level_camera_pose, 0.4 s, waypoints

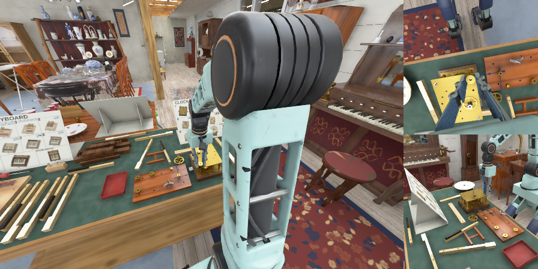R -7 481 449, 1 100 0, -92 1 -39, 25. Base. Camera 603, 0 58 81, 100 0 0
R498620362501600500408501461025 B500500500

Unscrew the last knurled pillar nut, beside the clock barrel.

R498620362501600500420501440000 B499500500
